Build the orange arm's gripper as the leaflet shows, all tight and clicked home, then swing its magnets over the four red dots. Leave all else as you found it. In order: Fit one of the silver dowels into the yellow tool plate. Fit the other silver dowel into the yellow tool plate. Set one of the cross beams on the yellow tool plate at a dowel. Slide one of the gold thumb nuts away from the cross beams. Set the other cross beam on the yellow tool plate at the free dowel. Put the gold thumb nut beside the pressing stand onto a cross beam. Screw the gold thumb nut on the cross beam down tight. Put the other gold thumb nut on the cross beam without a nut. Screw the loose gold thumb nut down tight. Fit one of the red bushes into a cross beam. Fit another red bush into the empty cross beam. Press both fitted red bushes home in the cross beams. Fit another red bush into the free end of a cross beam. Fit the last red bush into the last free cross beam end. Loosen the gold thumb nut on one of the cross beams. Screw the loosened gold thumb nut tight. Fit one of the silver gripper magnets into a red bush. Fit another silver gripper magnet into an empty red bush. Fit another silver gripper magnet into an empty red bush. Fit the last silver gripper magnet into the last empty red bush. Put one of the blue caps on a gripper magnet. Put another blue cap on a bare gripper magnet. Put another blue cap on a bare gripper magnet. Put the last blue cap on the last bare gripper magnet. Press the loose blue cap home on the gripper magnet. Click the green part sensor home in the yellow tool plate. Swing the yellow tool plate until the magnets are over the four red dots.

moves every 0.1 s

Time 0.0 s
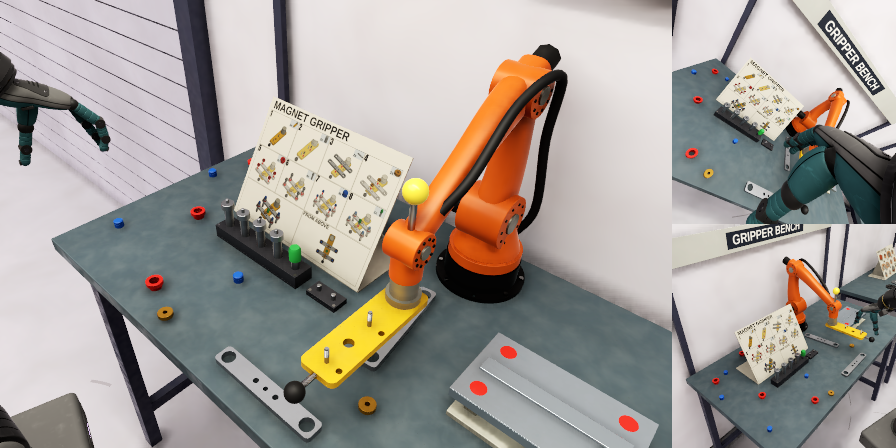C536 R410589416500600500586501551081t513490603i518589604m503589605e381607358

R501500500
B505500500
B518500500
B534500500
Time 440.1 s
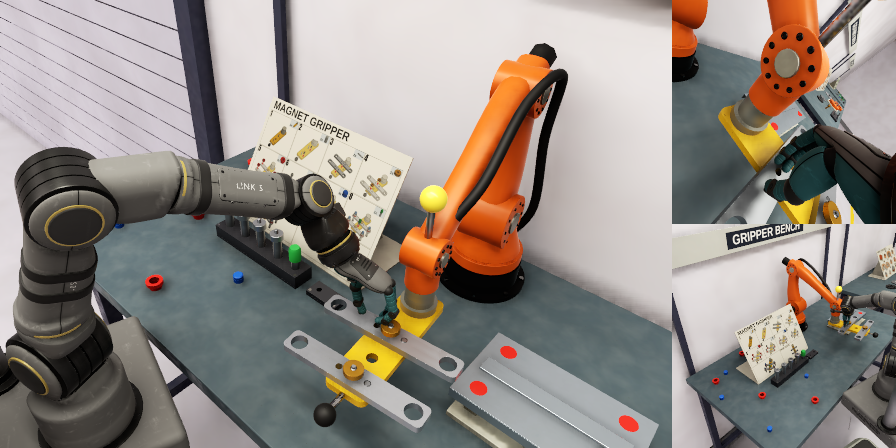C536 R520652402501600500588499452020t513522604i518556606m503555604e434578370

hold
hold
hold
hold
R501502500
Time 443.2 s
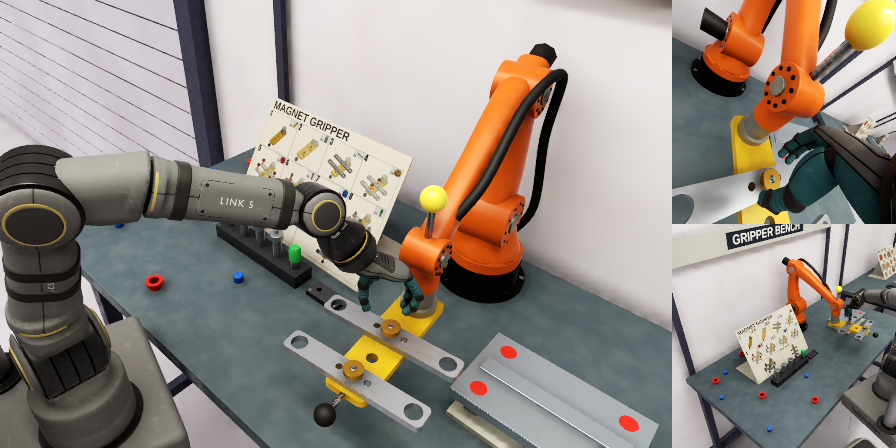C536 R524644398499600500600501506046t513510604i518568606m503569606e428576368

R507504493500476500500e509505479
R507506494500477500500
R506510495500481500500
R505515497500486500500
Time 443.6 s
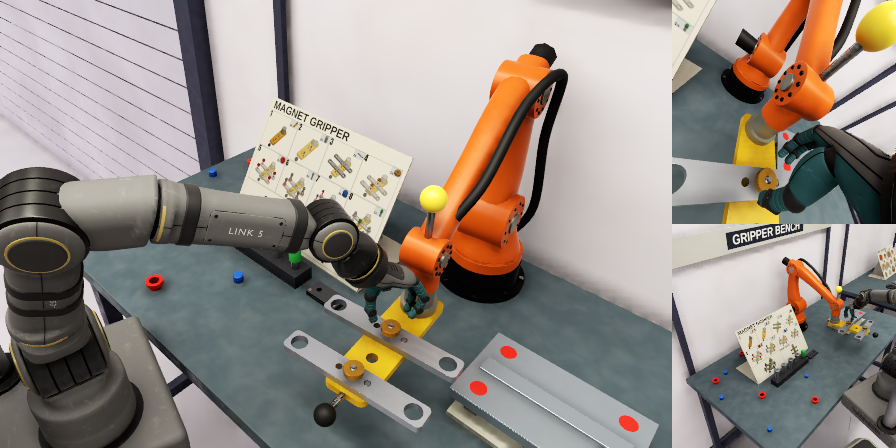C536 R526646396499600500596501529046t513510604i518568606m503569606e431578360

R503518498
R501518500
R500515500
R500511500
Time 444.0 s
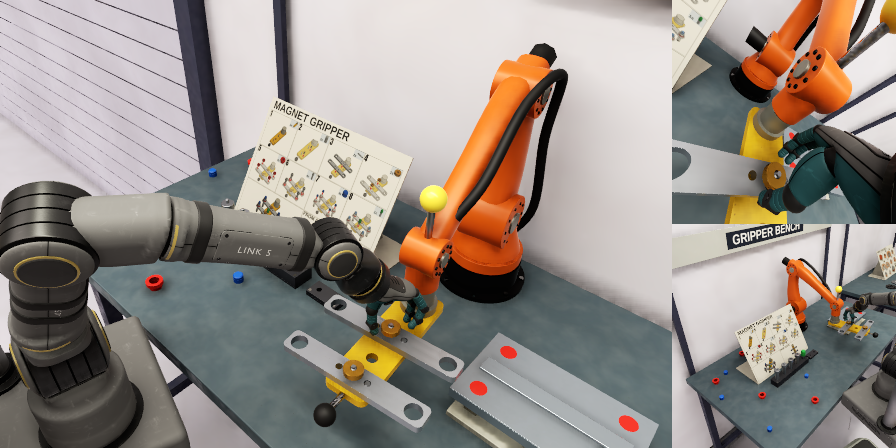C536 R527652396499600499594501535046t513510604i518568606m503569606e434580357

hold
R501503500
hold
hold
hold
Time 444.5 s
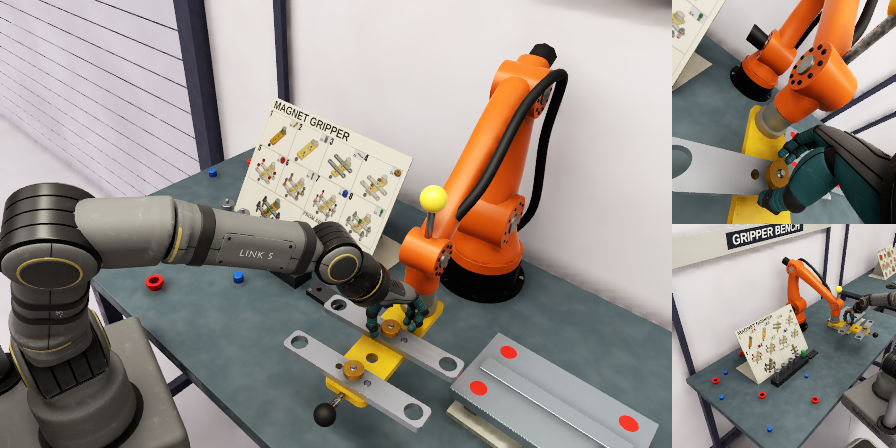C536 R527653396499600499594501535046t513510604i518568606m503569606e435580357

R500499500
R500498500
hold
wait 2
Rt500504500i500497500m500497500
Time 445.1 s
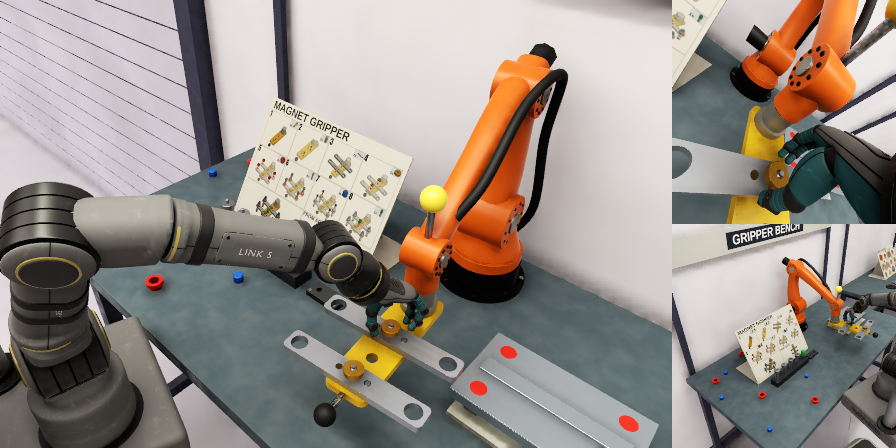C536 R527653396499600499594501535046t513510604i518568606m503569606e435580357

Rt500510500i500492500m500491500
Rt500513500i500488500m500487500
Rt500505499i500496499m500498499
Rt501517496i499489497m500494498
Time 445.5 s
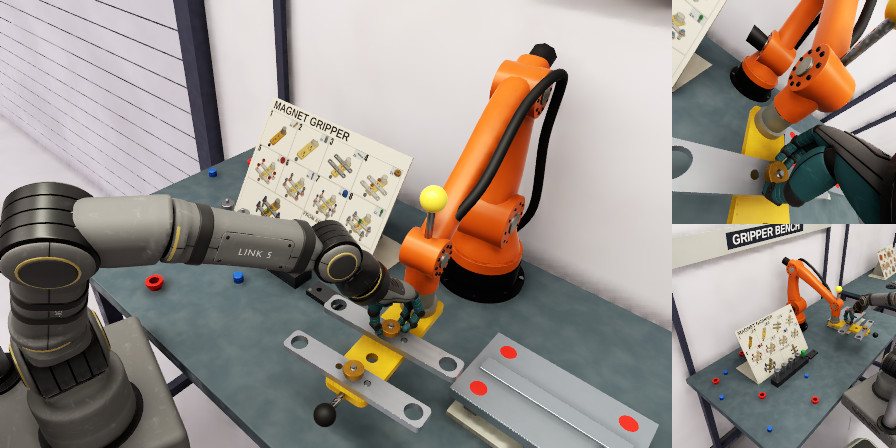C536 R527653396499600499594501535028t513519604i518559605m503560605e435580357

Rt500503500i500497500m500497500
hold
Rt501507499i500497500m500498500
Rt502523492i499485495m500493497
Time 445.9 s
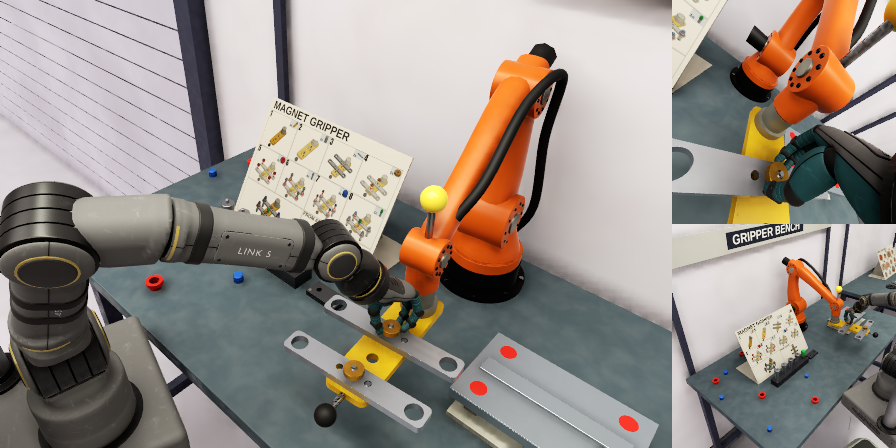C536 R527652396499600499594501535022t513521604i518555605m503557605e435580357

Rt503531488i499480493m500490496
Rt503525491i499486495m500492497
Rt505519494i499491497m500493498
Rt505514496i499496498m501493498
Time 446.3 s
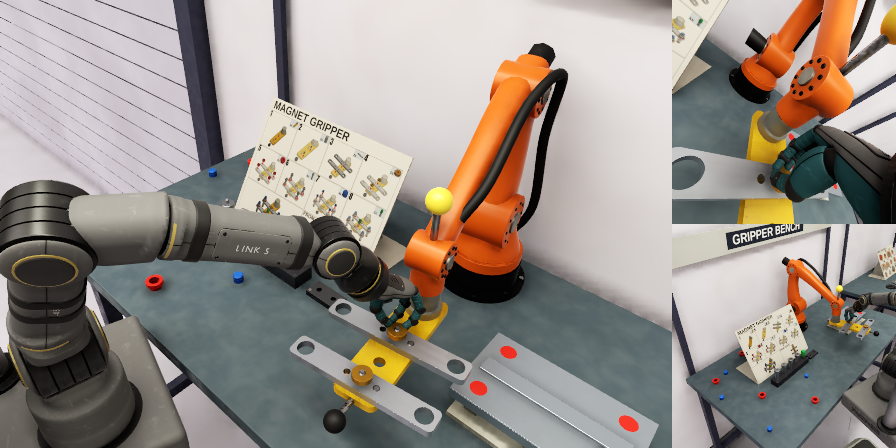C536 R527651396500600500594500535002t515537600i518544602m502559606e434580357

Rt500501500i500504501m502492498
Rt498495503i500504502m502493499
Rt497493503i500504502m501494499
Rt498493503i500504502m500495499
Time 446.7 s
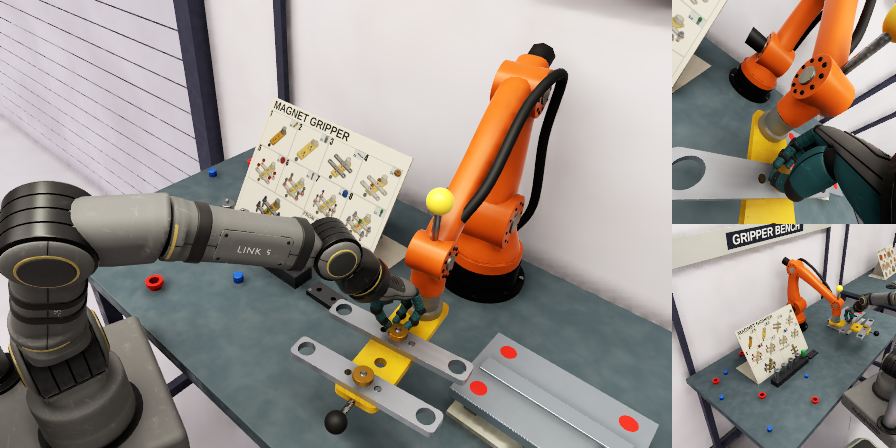C536 R527652396500600500594500535010t514531602i518549604m503560606e435580357

Rt498494502i500504501
Ri500504501m501495499
Rt499497500
Rt499498500
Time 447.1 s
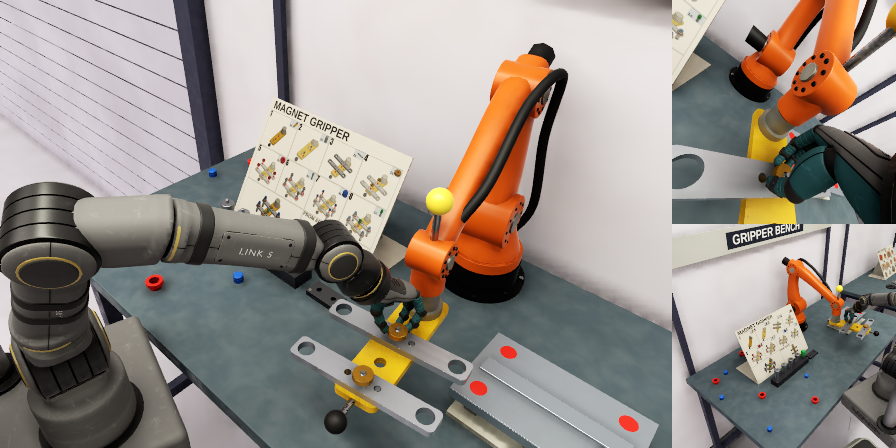C536 R527652396500600499594500535018t513526604i518554605m503559606e435580357

Ri499501500m501496499
Rt499499501
hold
Rt500502500i500499499m500495499
R499500500t500501500i500500499m500497500
Rt500495500i500506500m500502500
R499499501t499487500i500512501m501508500
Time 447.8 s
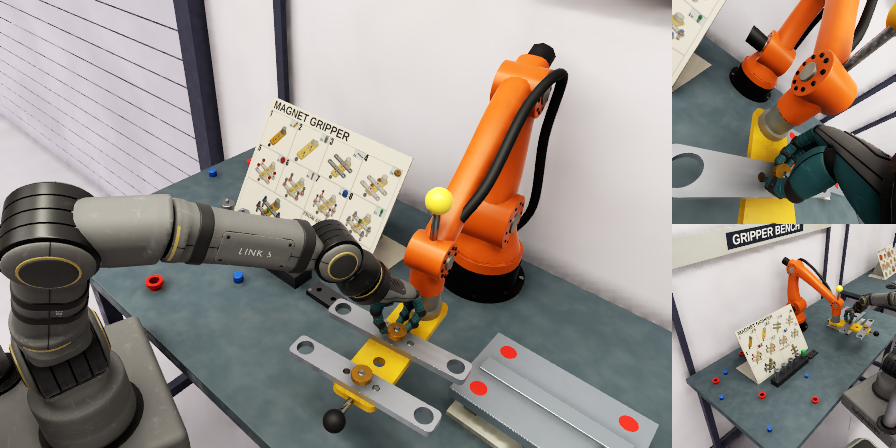C536 R527652396500600499594501535021t513524604i518555605m503560606e435580357

Rt499485500i500513501m501509499
Rt500489500
hold
hold
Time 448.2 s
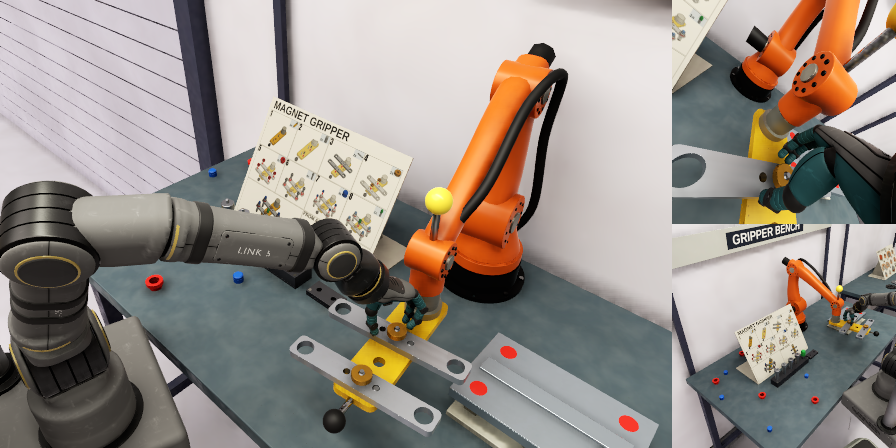C536 R527652396499600499594501535046t513510605i518568606m504569605e435580357

hold
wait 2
R501500499500503500500
R501500499500506500500
R502500499500511500500
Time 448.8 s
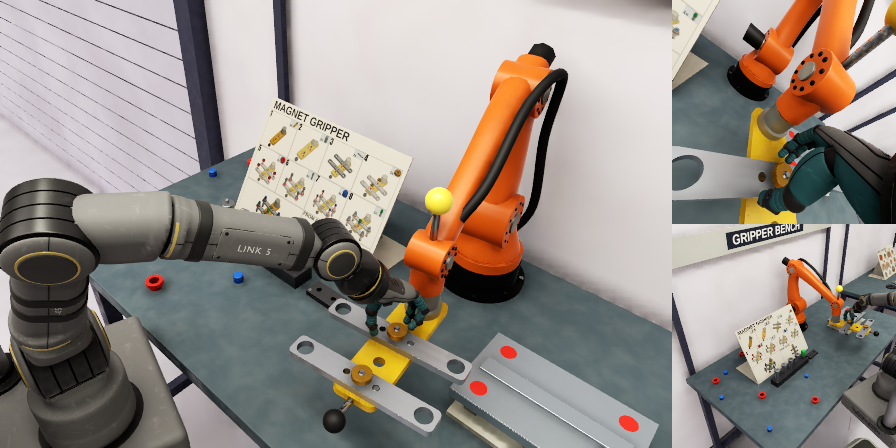C536 R527652396499600500595501531046t513510605i518568606m504569605e434580358

R503500499500515500500
R504499499500519500500
R504499498500521500500
R504499498500522500500
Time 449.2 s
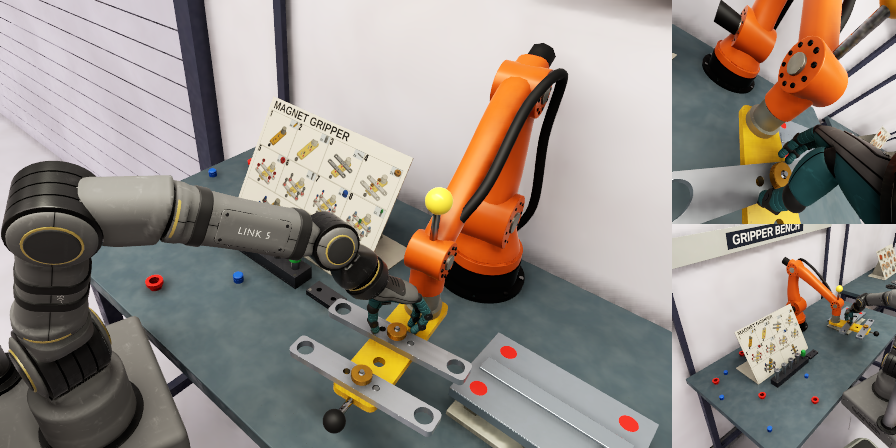C536 R528652396499600500599501510046t513510605i518568606m504569605e434579364

R503499497500522500500
R503499497500522499500e504501506
R503499497500522499500
R503500498500520499500e508503498
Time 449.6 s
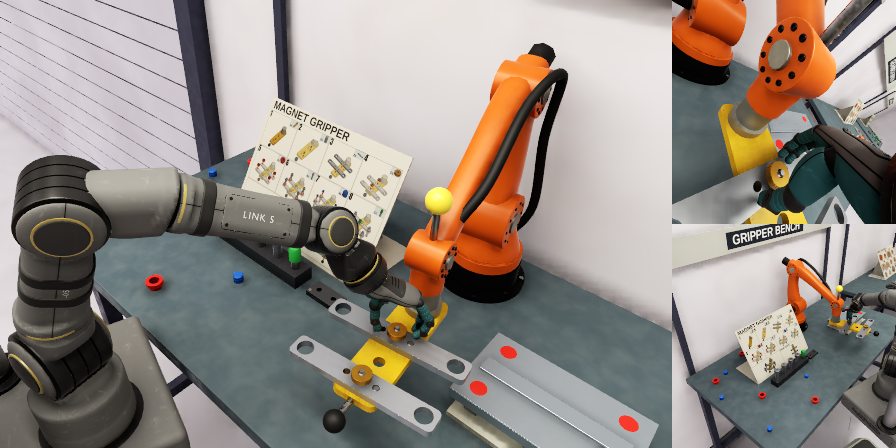C536 R529652395499600500599501485046t513510605i518568606m504569605e434579367

R503500498500517500500
R503500499500512500500
R502500499500509500500e507503496
hold
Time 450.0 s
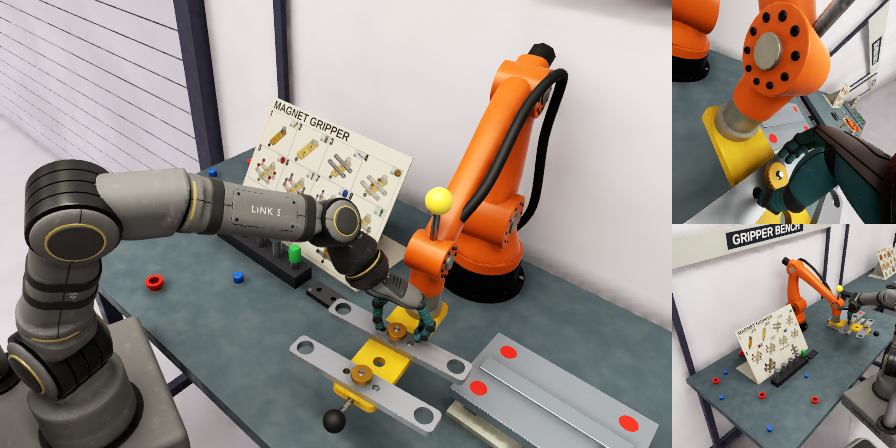C536 R530652394500600501596501472046t513510605i518568606m504569605e437579366

hold
hold
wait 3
R500501500
hold
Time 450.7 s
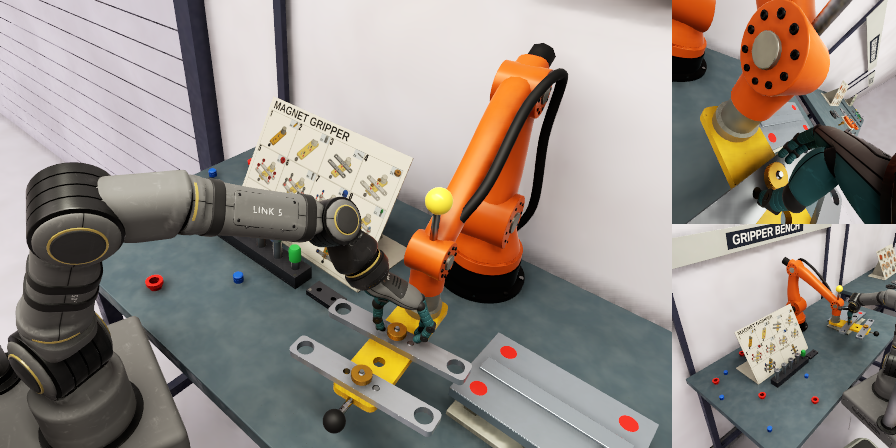C536 R530652394500600500595500470046t513510605i518568606m504569605e437580365

R500501500
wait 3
Rt500507500i500495500m500495500
Rt500512500i500489500m500489500
Ri500489500m500488500
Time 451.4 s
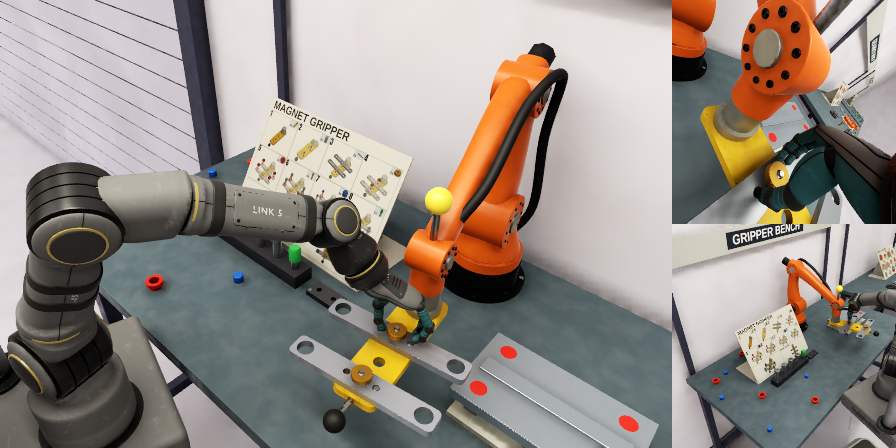C536 R530652394500600500595500470041t513513605i518566606m504567605e437580365

Rt500505499i500497499m500499500
Rt501515497i500491498m500496499
Rt500503500i500498500m500497500
Rt500508498i500493499m500495499
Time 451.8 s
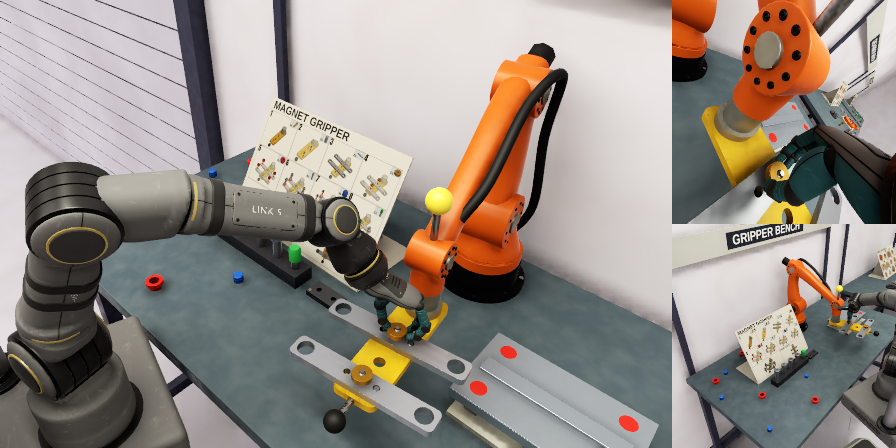C536 R529652395500600501595500470023t513522604i518556605m504559605e437580365

Rt502518494i499487496m500492498
Rt502525491i499483494m500491497
Rt502521493i499488496m500493498
Rt502517495i499491498
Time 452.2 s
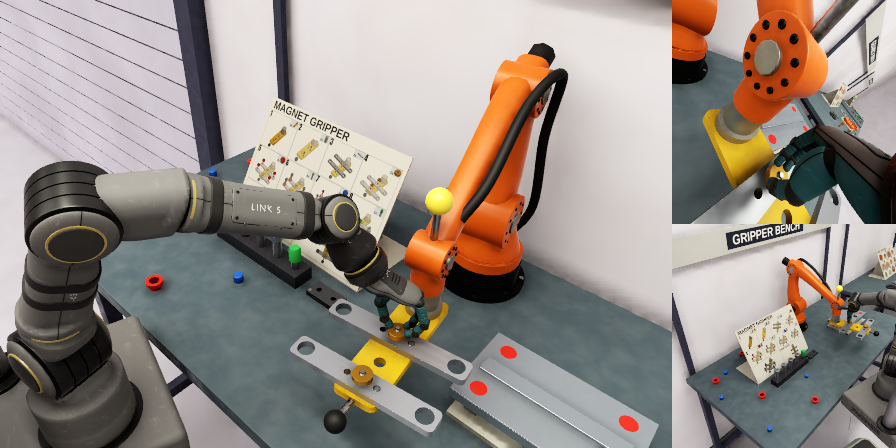C536 R530650395501600501595500470011t513529602i518549603m503554604e437579365

Rt501510497i500496499m500496499
R502501500500500500500
Rt500502500
hold
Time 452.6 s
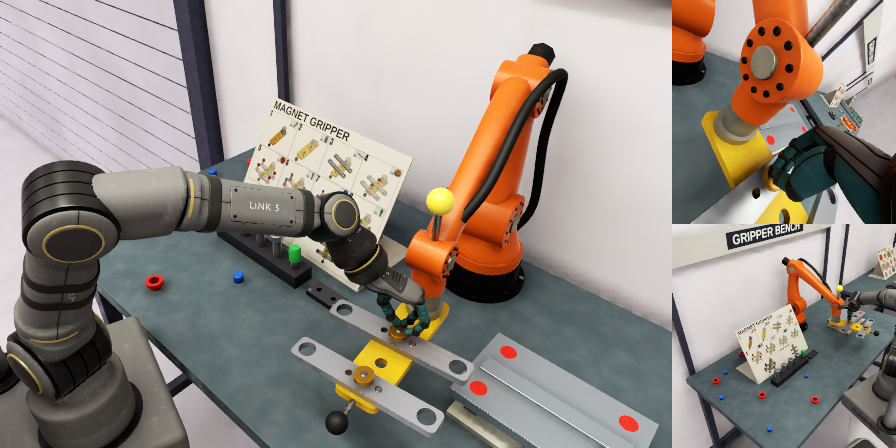C536 R530650395501600501595499470002t513536600i518546603m503555604e437579366

hold
hold
R500500500t498482504i500513502m500506501
Rt498475504i500519503m500512501
R501499500t499475503i500520502m500514501
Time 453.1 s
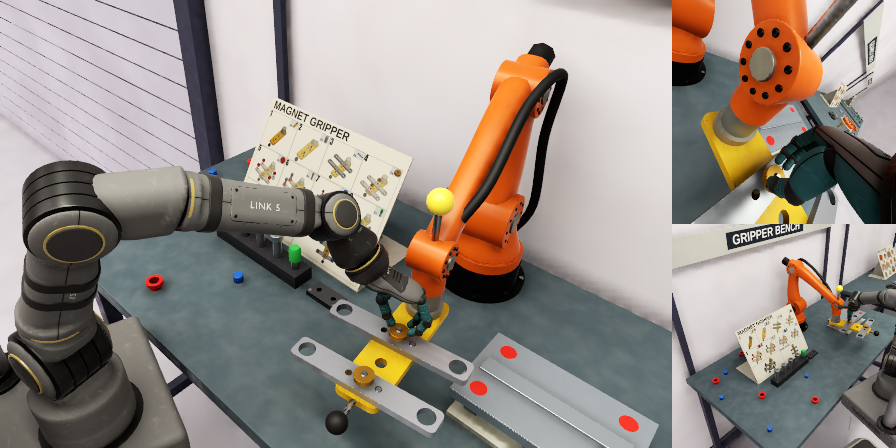C536 R530650395501600501595500470027t513521604i518559605m503561605e437579366

Ri500513501m500510500
Rt500494500m500504500
Ri500502500
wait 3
R500501499
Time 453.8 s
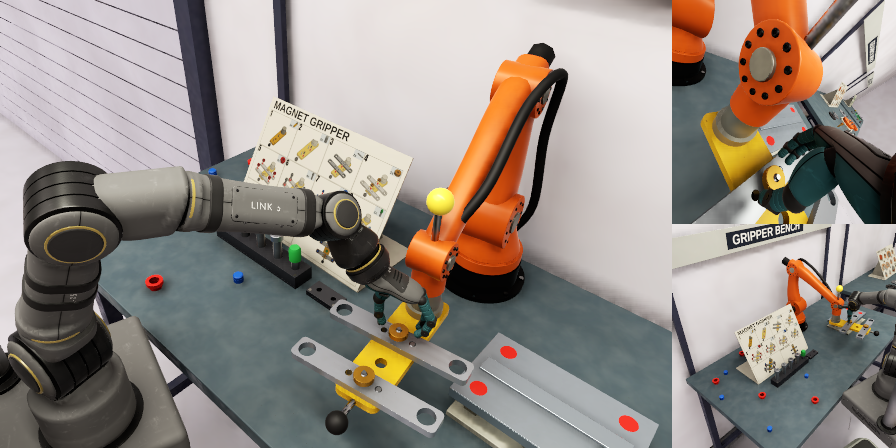C536 R530650395501600501595500470045t513511604i518568605m503568605e437579365

R500502499
R500503498
R500504498500500501500
R500505498
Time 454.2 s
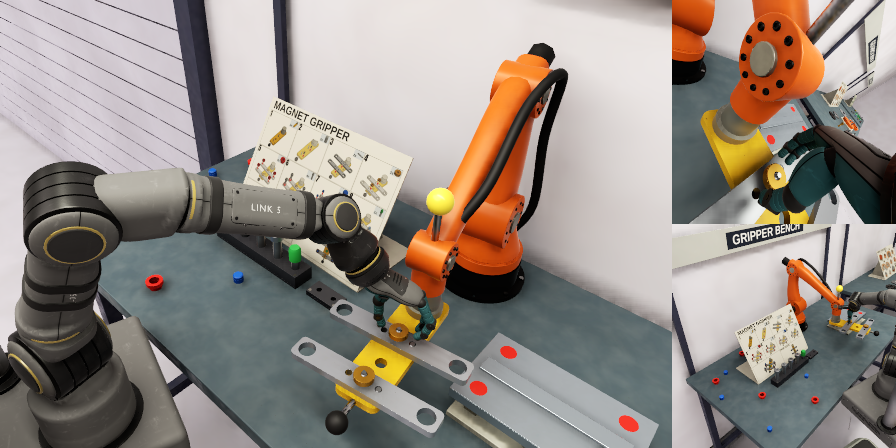C536 R530651394500600501595500470045t513511604i518568605m503568605e437580365

R501506499499500501500
R501506499
R501505499
R500503499
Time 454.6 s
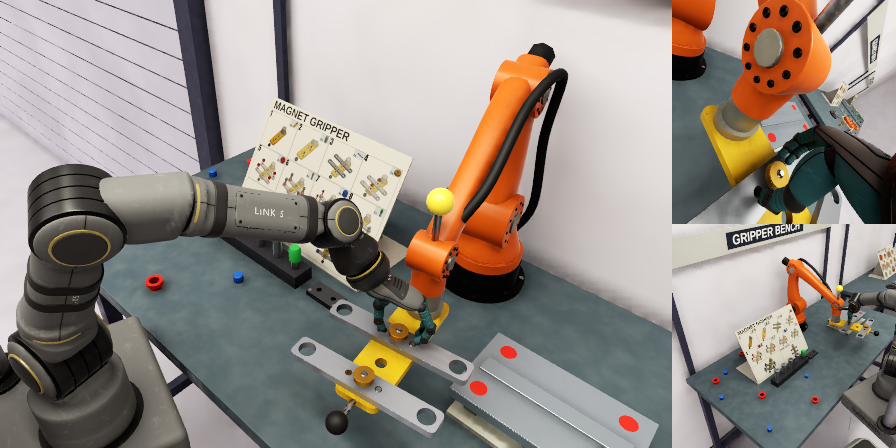C536 R530653394500600500595500470045t513511604i518568605m503568605e438580365

R499502499
hold
R500500500500500501500
hold
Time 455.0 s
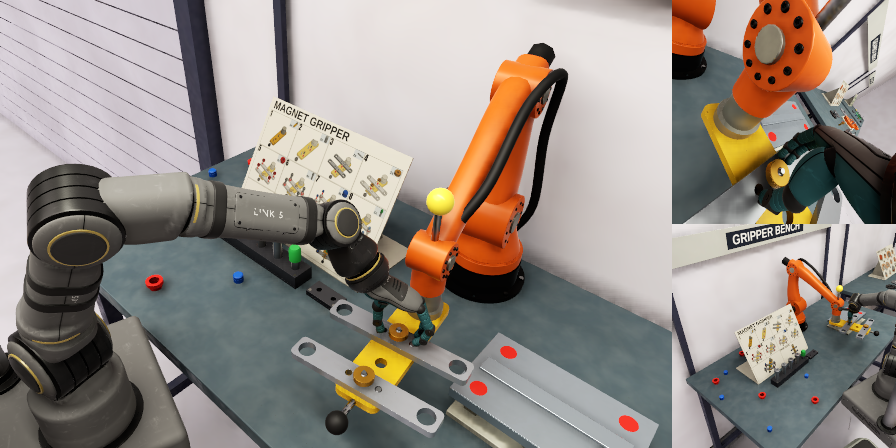C536 R530653394499600500595501470045t513511604i518568605m503568605e438580365

hold
hold
Rt500503500i500497500m500497500
Rt500506500i500495500m500495500
R500499499i500495500
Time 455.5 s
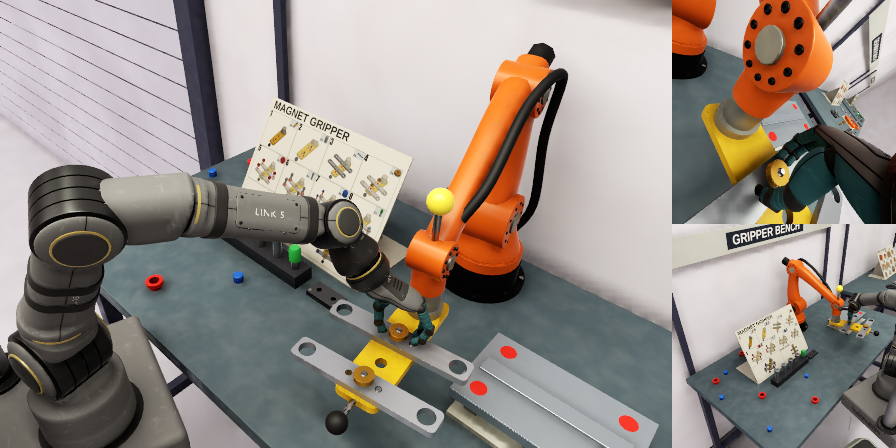C536 R530653394499600500595501470040t513513604i518566605m503566605e438580365

Rt500505500i500495500m500495500
Rt500504500i500495500m500495500
Rt500504500i500495500m500495500
R501500500i500495500m500495500
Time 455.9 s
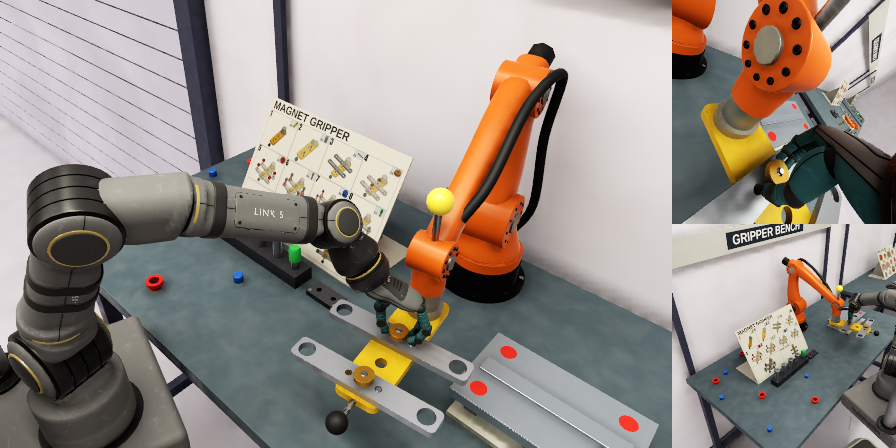C536 R530653394499600500595501470028t513519604i518559605m503559605e438580365

Rt500504500i500495500m500495500
Rt500504500i500495500m500495500
Rt500504500i500494500m500495500
Rt500505500i500494500m500494500
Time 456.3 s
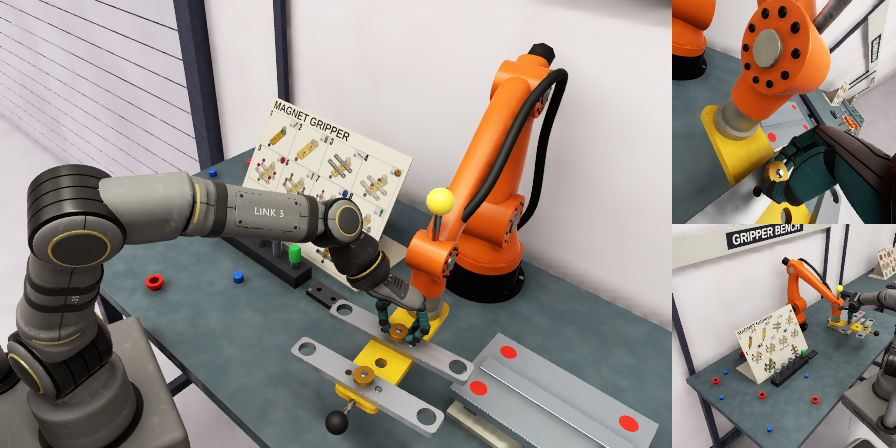C536 R530652394499600500596501470022t513520605i518555606m503555606e438580365

Rt500505500i499494500
Rt499506499i499493499m501493499
Rt499507499i499492499m501493499
Rt500502499i499492499m501492499
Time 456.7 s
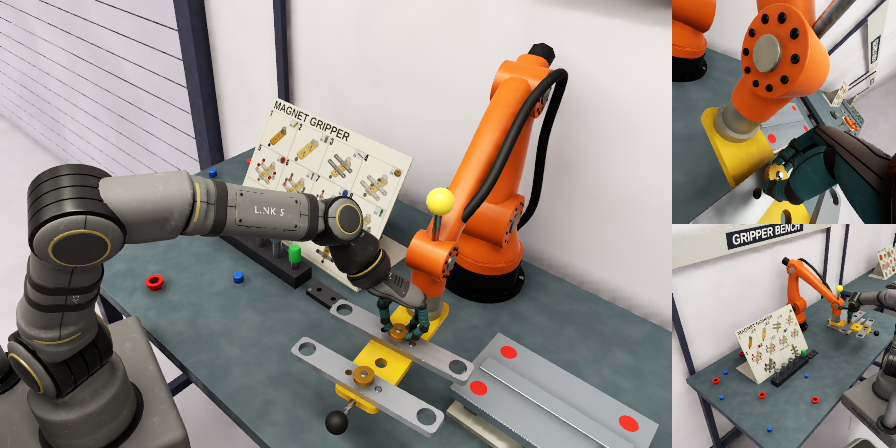C536 R530652394499600500596501471018t512521605i518550606m503553607e438580365

Rt500503499i499497499m500497498
Rt501512497i499492497m500494497
Rt502521495i499487495m500491496
Rt503526492i499484493m500489496
hold
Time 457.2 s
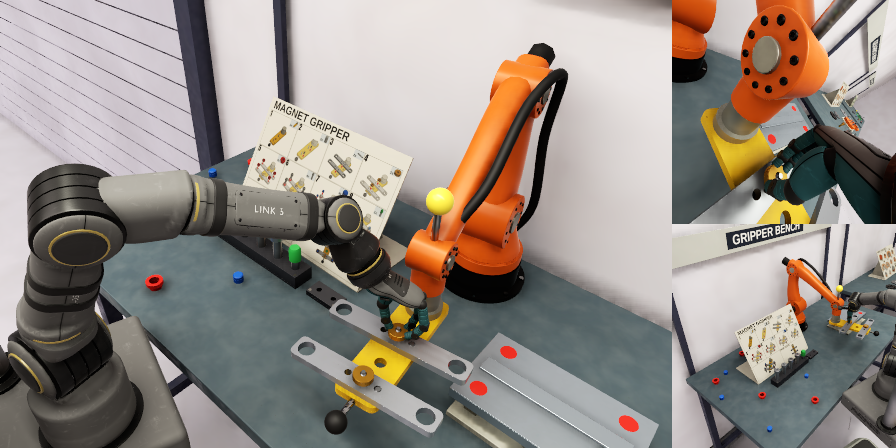C536 R530651394500600500596501471015t513522605i519548606m503552606e438580365

hold
hold
Rm501491496
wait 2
R499505497t500514496i498495498m501496498
Rt499502500i500503500m500501500
R499504498t499499500i500506500m500504500
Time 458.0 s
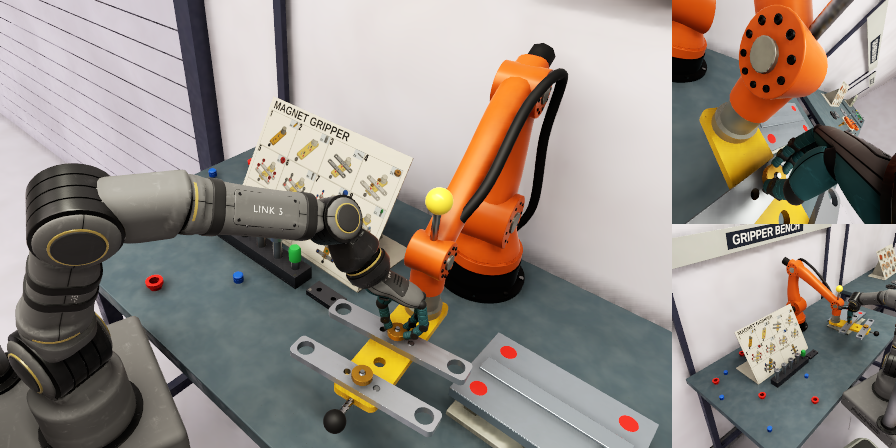C536 R530651394499600500596501471017t514521605i520549605m503552605e438580365

Rt499496500i500509500m500506500
R500504498t499491499i498512500m500510499
Rt499490499i498513500m500512500
Rt499493499i498510500
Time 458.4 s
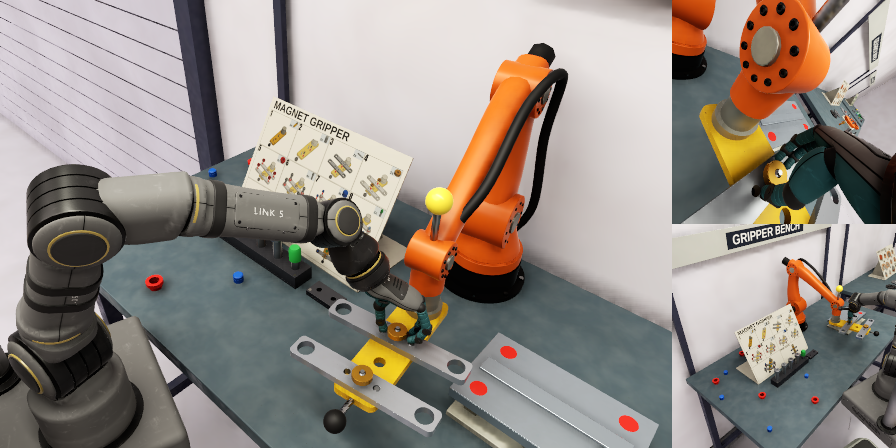C536 R530652394499600500595501470032t513515605i519560605m503560605e438580365

Rt500497500
hold
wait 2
R501500501t500505500i500497500m500497500
R501501501i500498500m501498500
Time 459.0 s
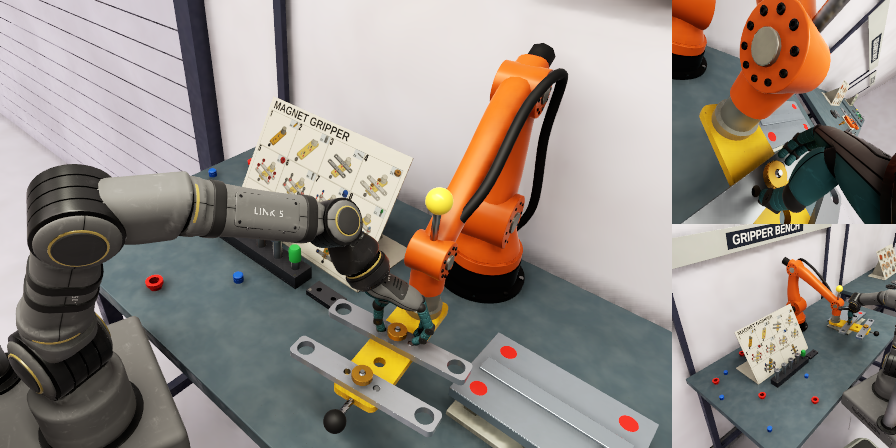C536 R530652394499600500595501470043t513511605i518567605m503567605e438580365

R501502501t501512499i500494500m501496499
R500502501t500502500i500499500m500499500
Rt500508499i500494499m500496499
Rt499497500i500501500m500499500
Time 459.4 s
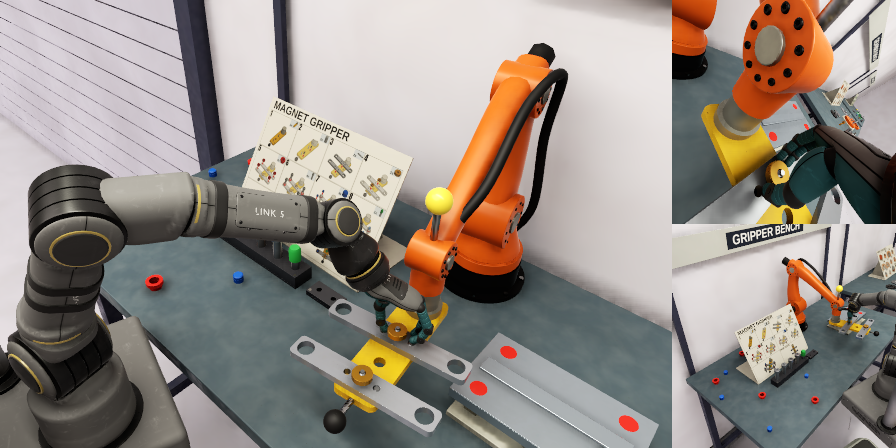C536 R530653394499600500595501470031t513519604i518562605m503563605e438580365

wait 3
Rm500501500
hold
hold
Rt500505500i500495500m500496500
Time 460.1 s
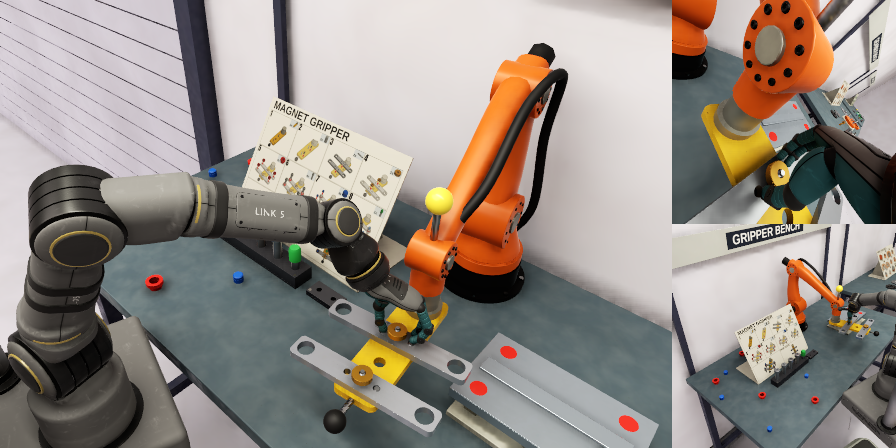C536 R530653394499600500595501470036t512515604i518564605m504564605e438580365

hold
Rm500496500
Rt500504500i500495500m500496500
Ri500496500m500496500
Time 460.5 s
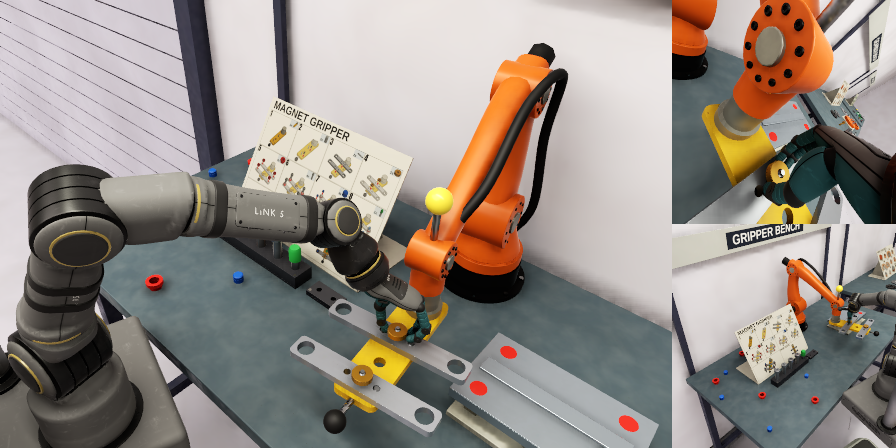C536 R530653394499600500595501470027t513519604i518559605m504559605e438580365

Rt500504500i500496500m500496500
Rt500504500i500495500m500496500
Rt500505500i500495500m500496500
Rt500505500i500495500m500495500
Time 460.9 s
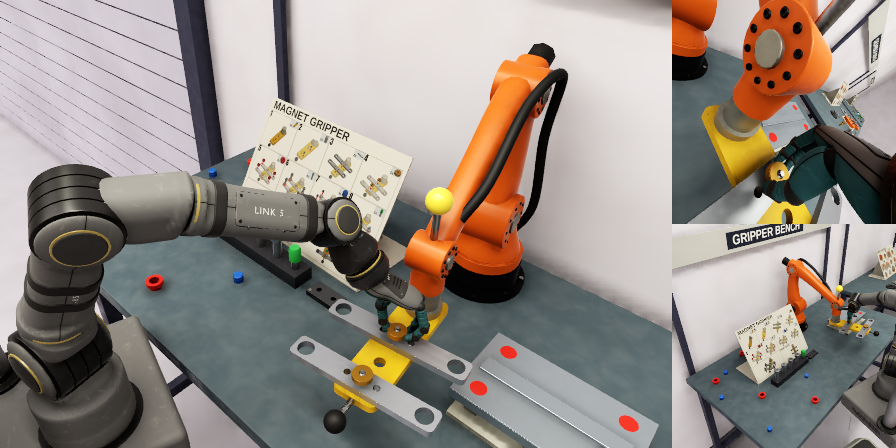C536 R530652394499600500596501470021t513521605i518554606m504555605e438580365

Rt500506500i500494500m500495500
Rt500507500i499494500m500494500
Rt500503499i499493499m500494499
Ri499492499m500493499
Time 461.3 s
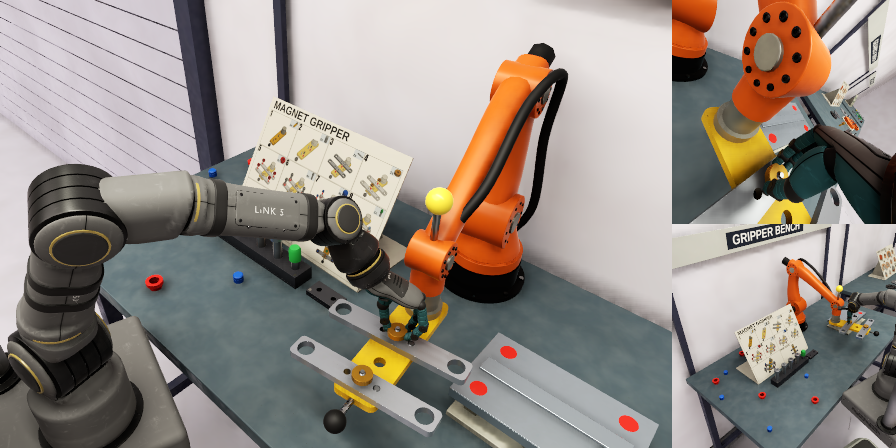C536 R530652395499600500596501471018t513520606i518550606m503553606e438580365

Ri500492499m500492499
Ri500497499
Rt500504500m500492499
Ri499499499m500491499
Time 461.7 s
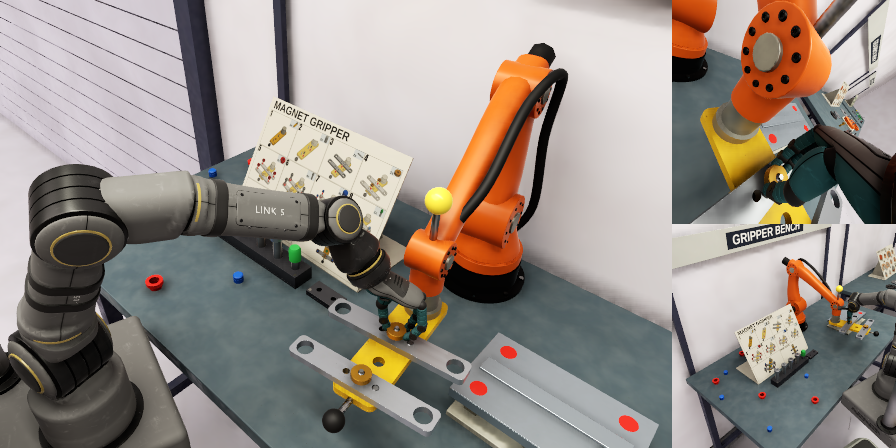C536 R530652395499600500596501471018t512518605i519548606m503550607e438580365

Rt500507499i499494499m500495498
Rt501512497i499490497m501494496
Rt501516496i499488497m501492496
hold
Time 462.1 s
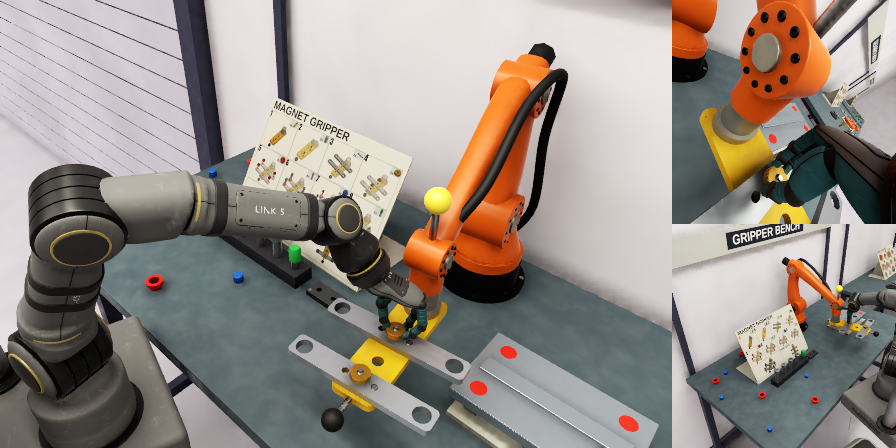C536 R530652395499600500596501471016t513519605i519545606m504549606e438580365

R498504498500503500500
R499505497500506500500
R499505497500511501500
R499504497500513501500e509504499
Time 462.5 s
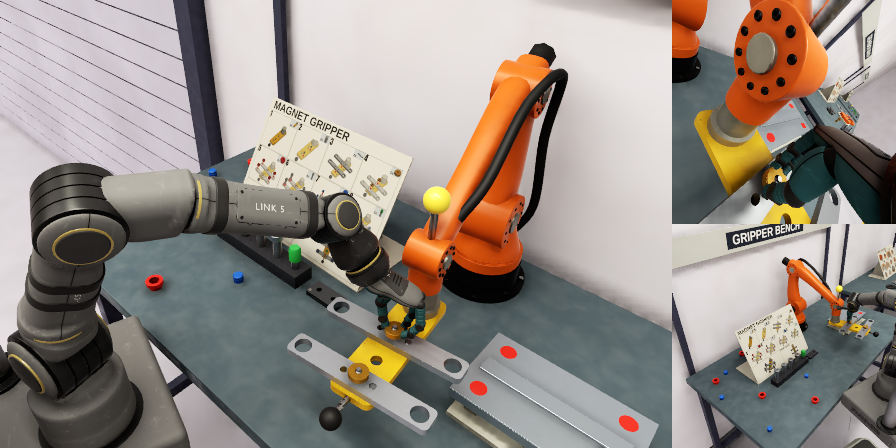C536 R530652395500600501593500464016t511518605i519544606m504548606e438580365

R498504497500514501500
R498504496500511501500
R498505496500508501500m500494497
hold
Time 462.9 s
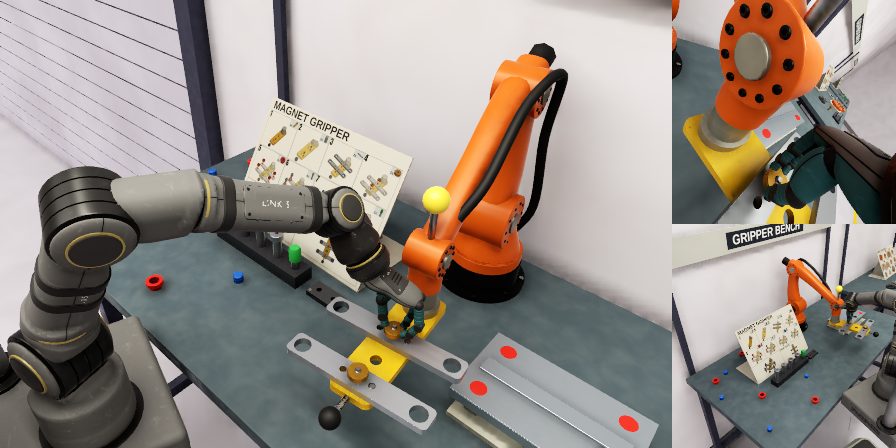C536 R530652395500600501589501454016t509518605i519543606m504549606e441581365

R499505496499502501500
hold
hold
hold
Rt504510499i499499499m500499499
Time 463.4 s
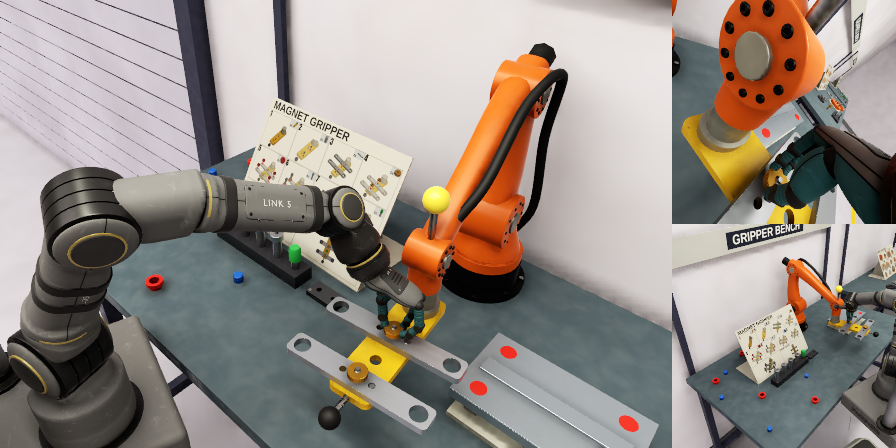C536 R530652395500600501588501453016t508517605i519543606m504548606e441581365

Rt502503500i500507501m500502500
Rt503501500i501510500m500505500
R499504496t503498500i501512500m500507500
Rt503494499i499514499m500511499
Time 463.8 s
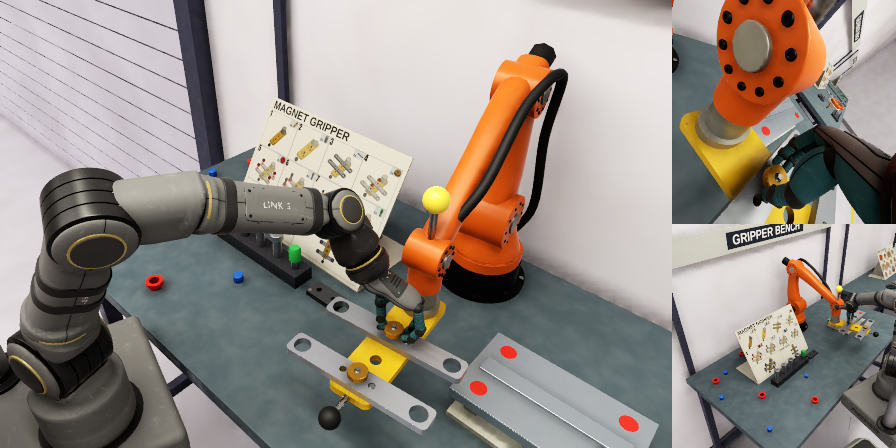C536 R530653394499600500588501453027t511514605i520554606m503555606e441581365

Rt502490499i498517499m500515499
Rt501490500i498515500m500514500
Rt500494500i499510500
Rt500499500
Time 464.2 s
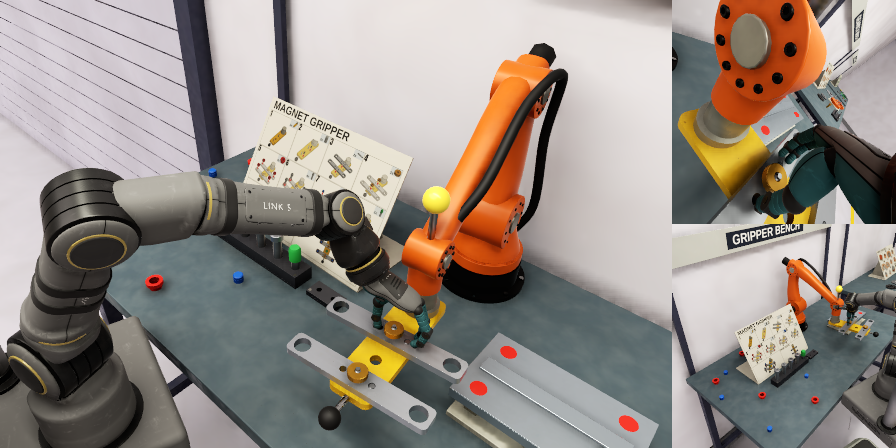C536 R530653394499600500588501453052t512505605i518570605m503570605e441581365

Rt500503500
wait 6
R500496500
R500491500
R499484501
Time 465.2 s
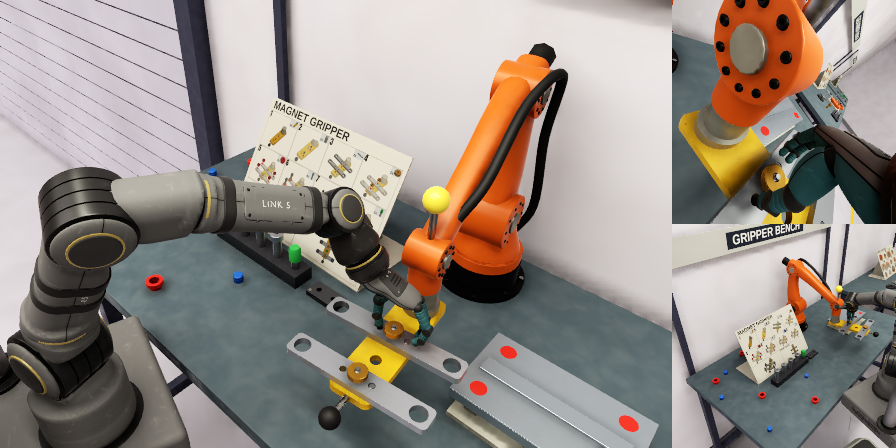C536 R529651394499600500588501453050t512508605i518571605m503570606e441581365

R498479500
R496477501
R494476501
R494479501
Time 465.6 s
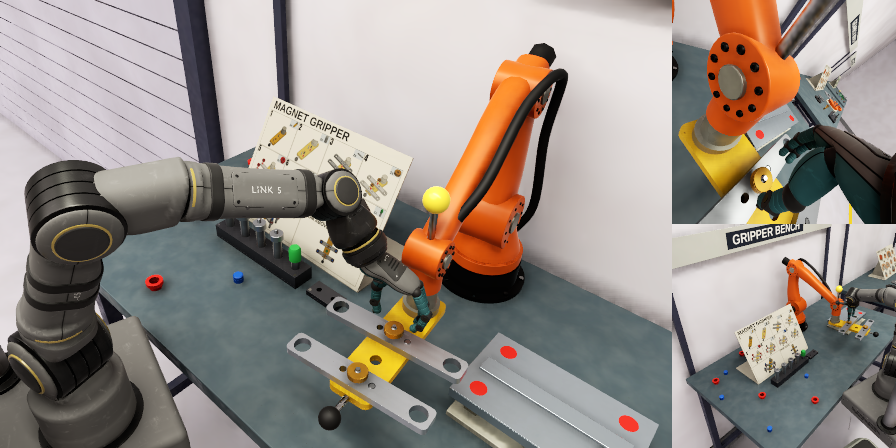C536 R528644395499600500588501453050t512508605i518571605m503570606e437580366

R495482500
R497487500
R498491500
R498495500
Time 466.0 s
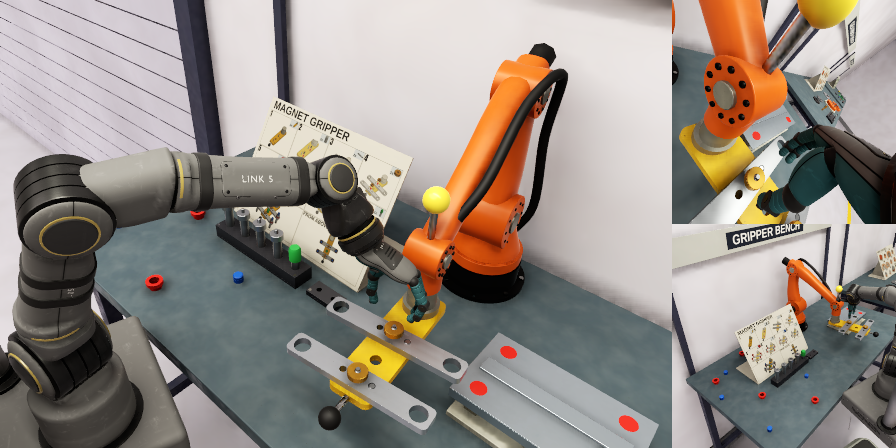C536 R527640395499600500588501453050t512508605i518571605m503570606e434578367

R499497500
hold
hold
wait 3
Re504502491
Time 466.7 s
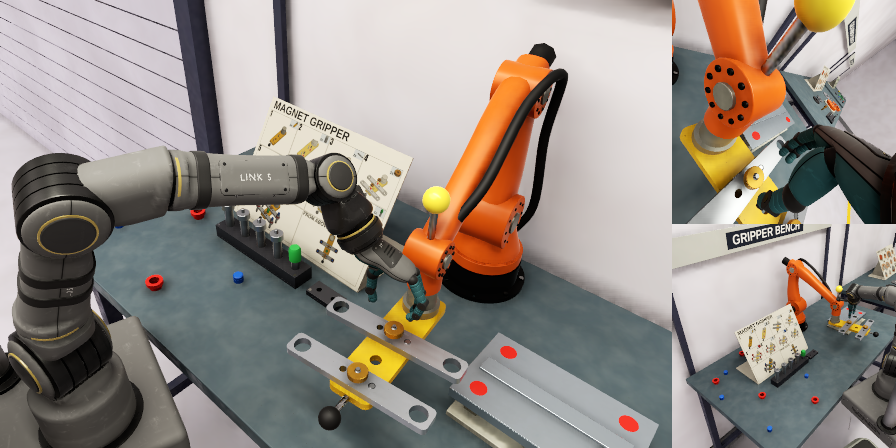C536 R526639395499600500588501453050t512508605i518571605m503570606e434578367

Re507504485
Rt500498500i500502500m500502500e509506480
R494500502500498500500e502503484
R485500506500496500500
